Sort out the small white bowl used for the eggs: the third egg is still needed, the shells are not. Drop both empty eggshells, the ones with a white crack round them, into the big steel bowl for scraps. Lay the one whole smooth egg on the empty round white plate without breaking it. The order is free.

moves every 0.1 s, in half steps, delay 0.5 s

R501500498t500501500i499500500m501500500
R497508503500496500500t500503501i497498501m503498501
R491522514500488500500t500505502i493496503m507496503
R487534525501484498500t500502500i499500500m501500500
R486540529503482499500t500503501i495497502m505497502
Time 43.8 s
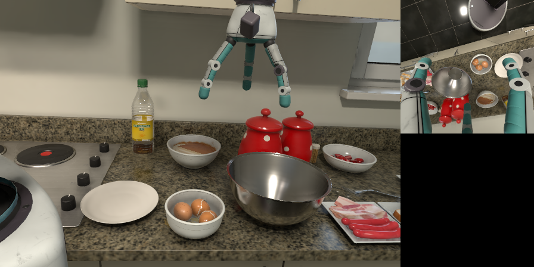C520 R519522364501600500426500567119t500431623i559534623m441534623e475453328

R486542529501480498500t500502498i500500498m500500498
R484542528501478498500t500502499i498499498m502499498
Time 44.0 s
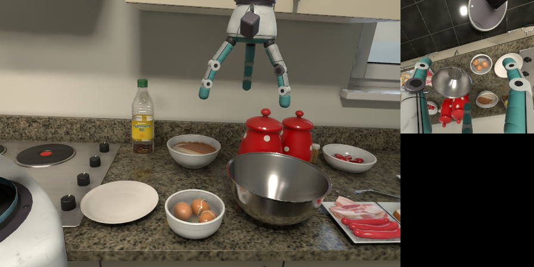C520 R519523365501600500425500566119t500433623i558534624m442534624e475453329

R484542528503480499500t500502499i500500498m500500498
R484542528503480499500t500504500i498499499m502499499
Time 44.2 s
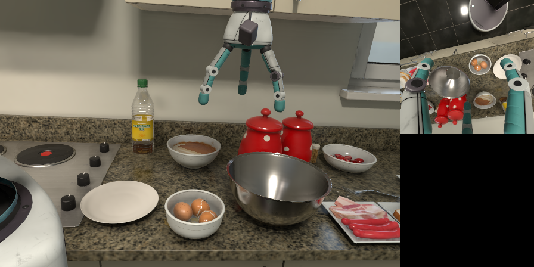C520 R517526368501600501421500561114t500435625i555532625m445532625e476454330

R486542529501480498500i496498500m504498500
R486542529503480499500t500505500
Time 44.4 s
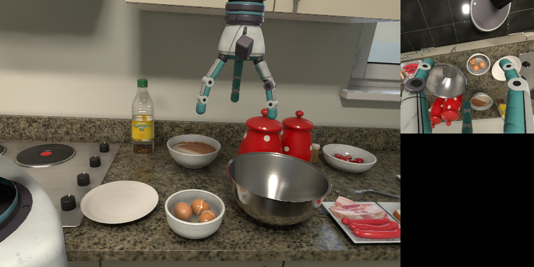C520 R516531371501600501417500556111t500437624i554531625m446531625e476455333

R486544529503480499500t500503500i496498500m504498500
R485546527501480498500t500503500i496498500m504498500
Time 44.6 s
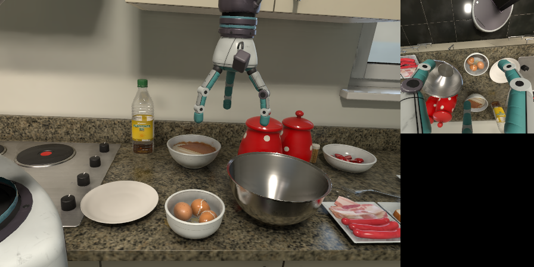C520 R514535375502600502413501549110t500438623i553531623m447531623e476457335

R485546527501480498500t500508500i496498500m504498500
R487548527503480499500t500497500i496498500m504498500
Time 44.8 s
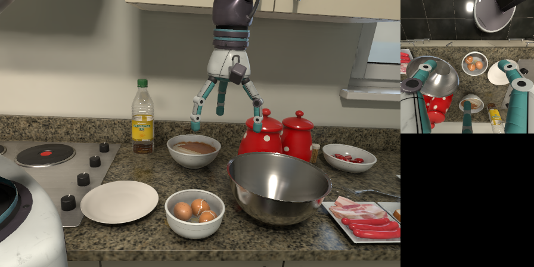C520 R513540378502600502409501542105t500441623i551530623m449530623e477459338

R487550527503480499500i496498500m504498500
R487550525503480499500i495497500m505497500
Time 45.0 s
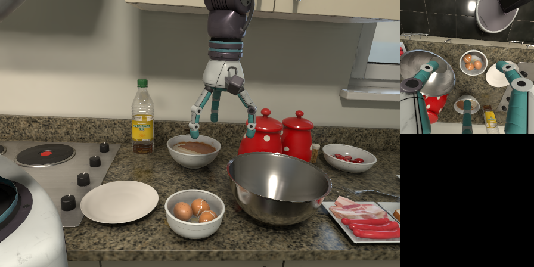C520 R511545382502600503406501535100t500444624i549528623m451528623e477461341

R485552525503480499500
R486556523503480499500i495497500m505497500
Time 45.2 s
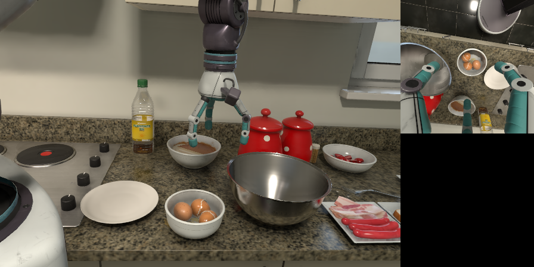C520 R509550385502600503404501528095t500446624i547527623m453527623e477464344

R486560523503480499500i496498500m504498500
R489564522503480499500i496498500m504498500
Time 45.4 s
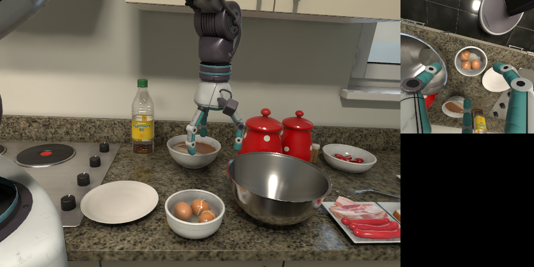C520 R508556388503600503402502521093t500444624i545526623m455526623e478467348

R490562518501482498500i496498500m504498500
R494552511501486498500i496498500m504498500
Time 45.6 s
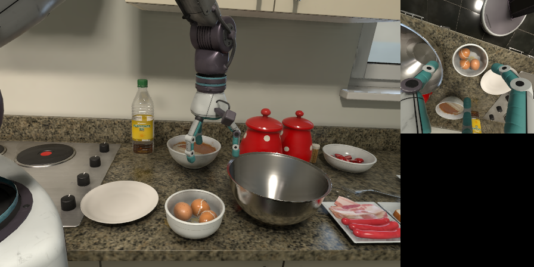C520 R507561391503600504401502513090t500441624i542524623m458524623e478470351

R496532505503492499500t500504500i499499500m501499500
R498512499t500511500i494497500m506497500
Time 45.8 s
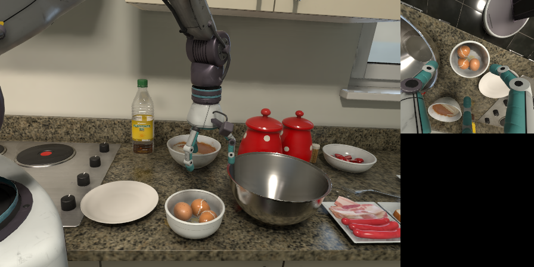C520 R505568394503600504400503506087t500441624i540523623m460523623e479475354

Rt500511500i498499500m502499500
R499498496500500500500t500516500m502499500
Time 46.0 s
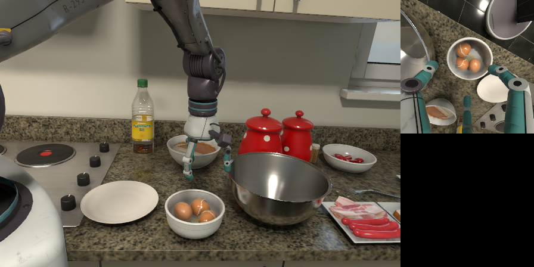C520 R504575397503600505400503499084t500441624i538522623m462522623e479480358

Rt500505499i495497499m505497499
Rt500503500i500500499m499500500
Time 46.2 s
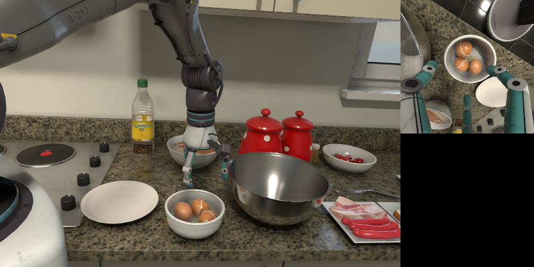C520 R504579398503600505400504495081t500442624i536521623m464521623e479482359

Rt500500499i501500500m499500500
R503508499t500501500
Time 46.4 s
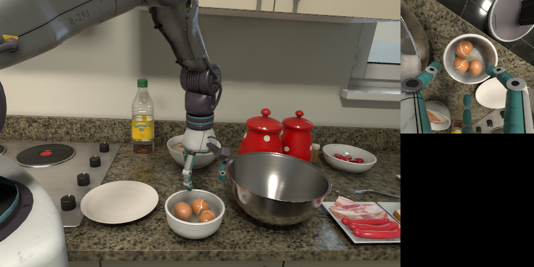C520 R504580398504600506400504495071t500450624i533519623m467519623e479483359

R501520503t500502500m498501500
R503532505t500502500i502501500m498501500
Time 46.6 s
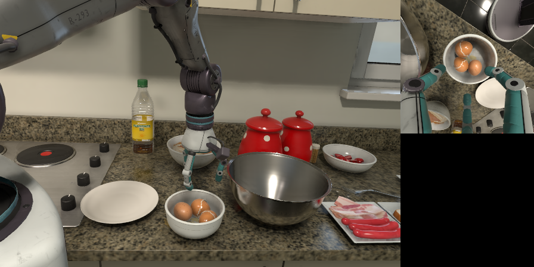C520 R504579398504600505400504495065t500458623i533519623m467519623e479483359

R501542509500500500500
R502540507
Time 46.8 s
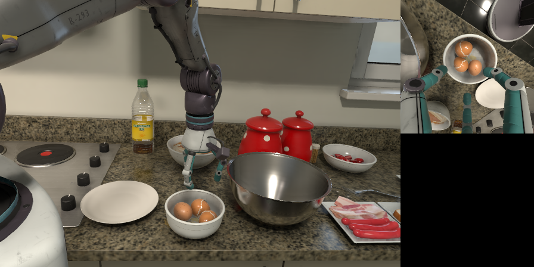C520 R504579398504600505400504495065t500457623i532519623m467519623e479483359

R501532504500500500500
R501518503
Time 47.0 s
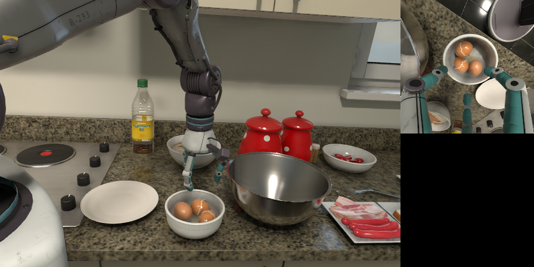C520 R504582398503600505400504495066t500458623i533519623m467519623e480484360

R500506500
hold
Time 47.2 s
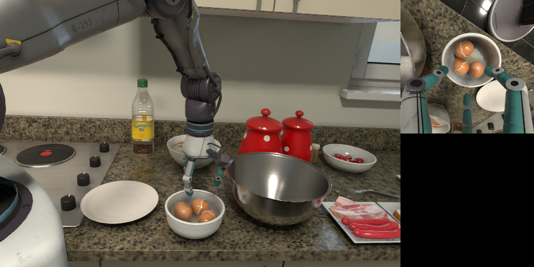C520 R504586399503600505400504495067t500459623i534520623m466520623e480489361

hold
hold
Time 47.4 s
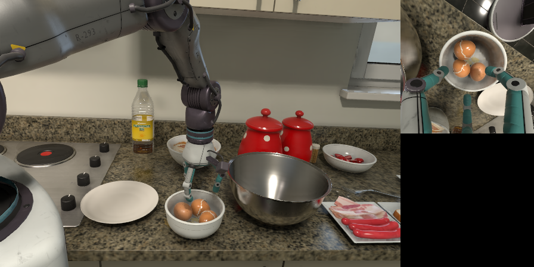C520 R504590400503600505400503495067t500459623i535520623m466520623e481492363

hold
R501498496
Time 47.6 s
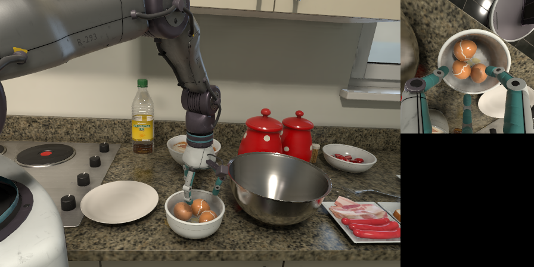C520 R504591400503600505400503495067t500459623i535520623m465520623e481493363

R502498494
hold
hold
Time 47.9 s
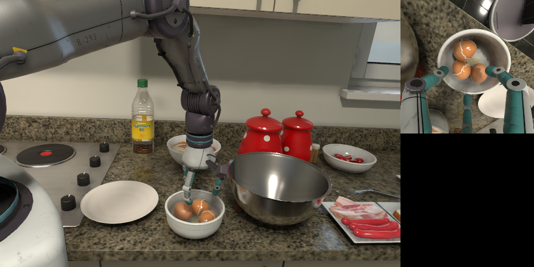C520 R504591400503600505400503495067t500459623i535520623m465520623e481493363

R501500498
R501514498
R499532497
R501540498
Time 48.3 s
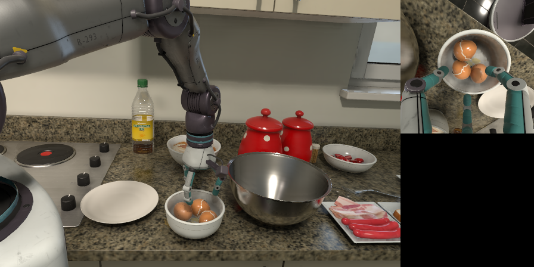C520 R504591400503600505400503495067t500459623i535520623m465520623e481493363

R501538498
R501534498500500500500
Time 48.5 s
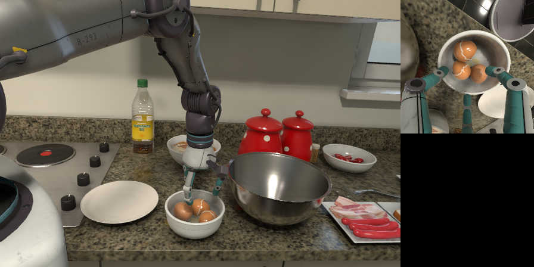C520 R504591400503600505400503495067t500459623i535520623m465520623e481493363

R501530498
R501526498
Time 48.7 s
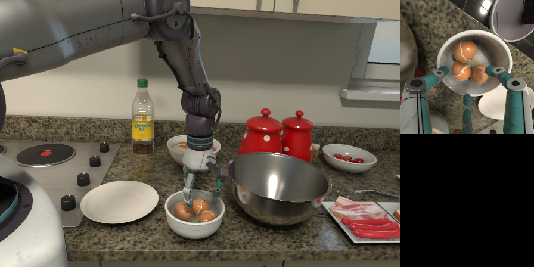C520 R504594400503600505400503495067t500459623i535520623m465520623e481495364

R501522498
R499512496
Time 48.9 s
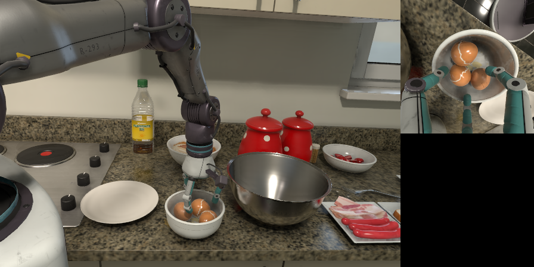C520 R504599400503600505400503495067t500459623i535520623m465520623e482499364

hold
hold
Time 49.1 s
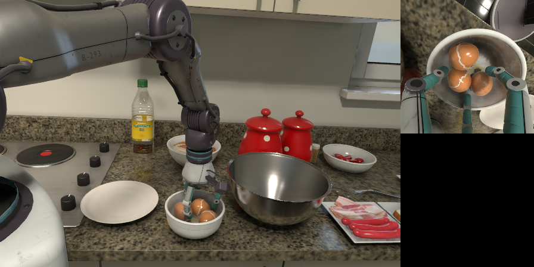C520 R504602400503600505400503495067t500459623i535520623m465520623e482502365

Rt500506500i495497500m505497500
R501500498t500512500i490494500m510494500
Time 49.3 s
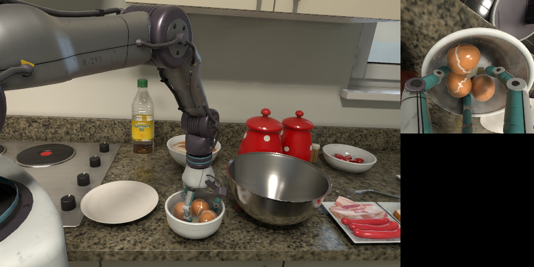C520 R504605401503600505400503495067t500459623i535520623m465520623e482505365

Rt500512500i490494500m510494500
Rt500502500i497498500m503498500
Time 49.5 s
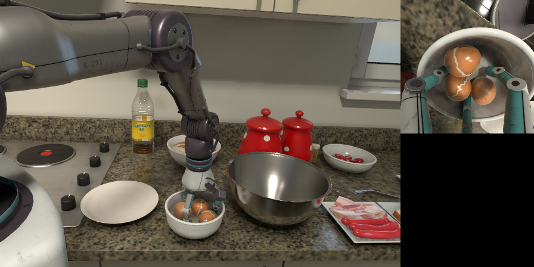C520 R504605400503600505400503495067t500459623i535520623m465520623e482505365

Rt500502499i498499499m505497498
hold
R501500498t500508498i496498499m508495498
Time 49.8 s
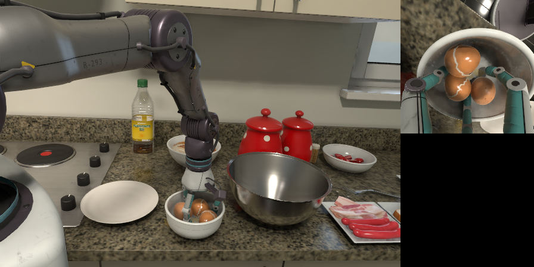C520 R504605400503600505400503495062t500462623i533519623m467519623e482505365

Rm507496499
hold
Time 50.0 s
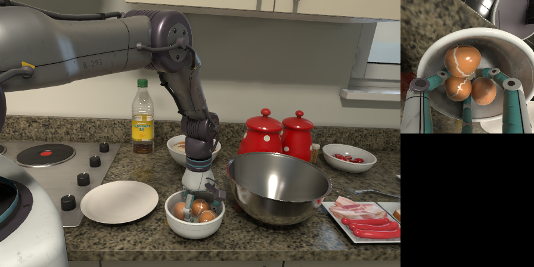C520 R504605400503600505400503495053t500466624i526515623m470518624e482505365

hold
R499496497
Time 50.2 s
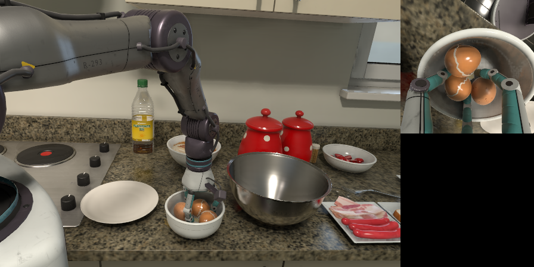C520 R504605400503600505400503495053t500464623i526515623m470517623e482505365

R499482497
R501462496
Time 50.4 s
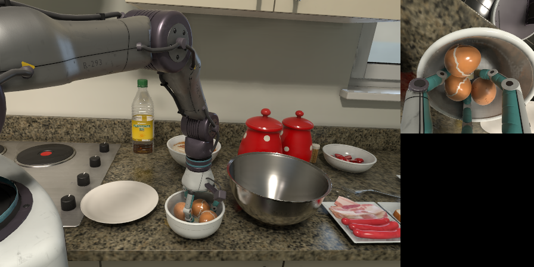C520 R504605401503600505400503495051t500465623i524514622m471517623e482505365

R501444496
R501432496
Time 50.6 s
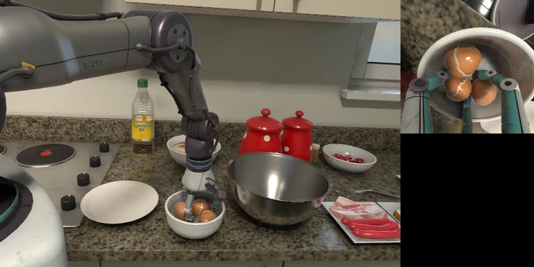C520 R504605401503600505400503495050t500466623i523513622m470517623e482505365

R499432497t500505500i498499500m507496499
R499442497
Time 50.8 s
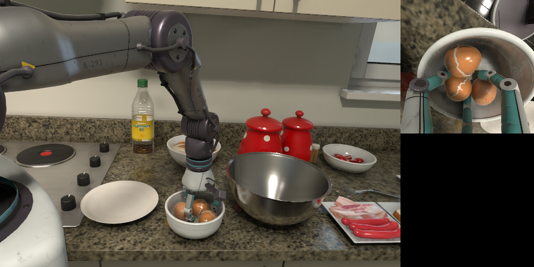C520 R504605401503600505400503495050t500466623i523513622m470517623e482504365

R501464498
hold
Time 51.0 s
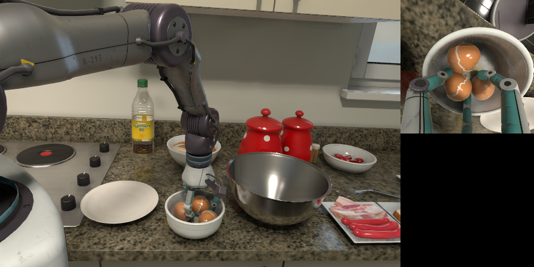C520 R504600400503600505400503495047t500468622i523513622m472516623e482499364

hold
hold
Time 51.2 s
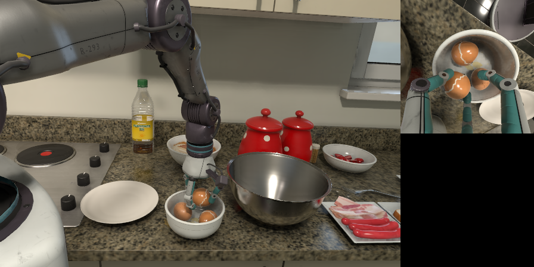C520 R504593400503600505400504495046t500468622i523513622m472516623e481493363

R505482497503500499500
R511462497505500497500
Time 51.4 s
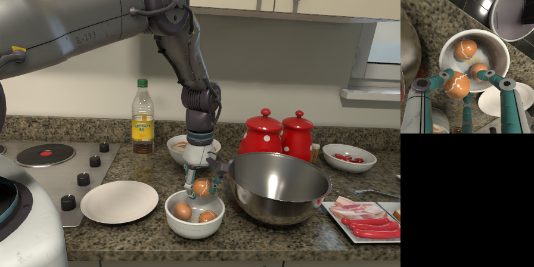C520 R504587401503600505400503495045t500468623i521512622m473516623e481490362

R523442499508498496500
R537432504511498493500
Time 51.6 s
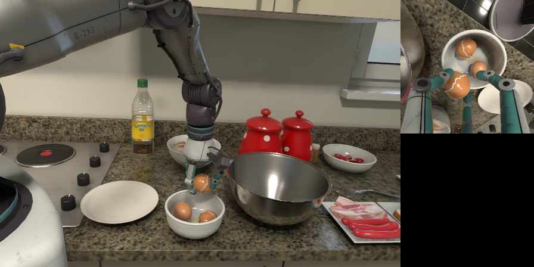C520 R504586401503600505400503495045t500468623i521512622m473516623e481490362

R556438508511498491500
R573452509512498489500
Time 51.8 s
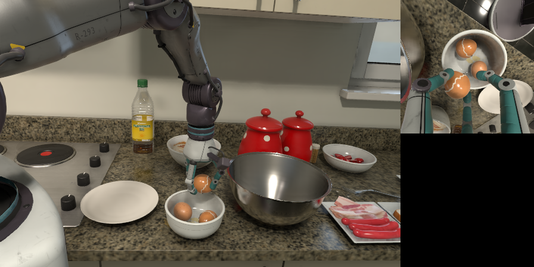C520 R505586401503600505400503495045t500468623i521512622m473516623e481489362

R584472513512498489500
R590490515513498487500
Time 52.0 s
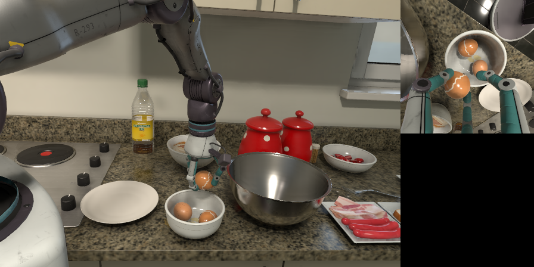C520 R506581401505600507400505495045t500468623i521512622m473516623e481485360

R590512513513498487500
R587530512513498485500
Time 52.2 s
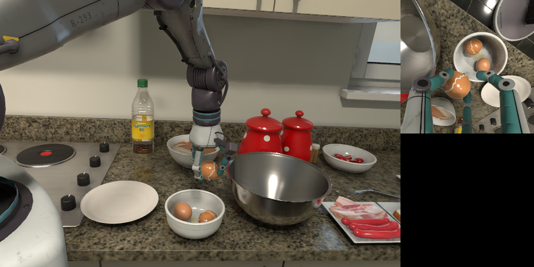C520 R511574402508599511400508495045t500468623i521512622m473516623e482482357

R575546510511498485500
R559558507511500487500t500504499m504497499
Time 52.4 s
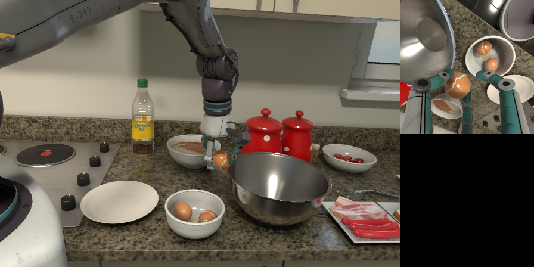C520 R519569403511598515401513494045t500468623i521512622m473516623e485483356

R541556503510500489500t500501500m501499500
R525544500507500492500t500499500i501501500m499501500
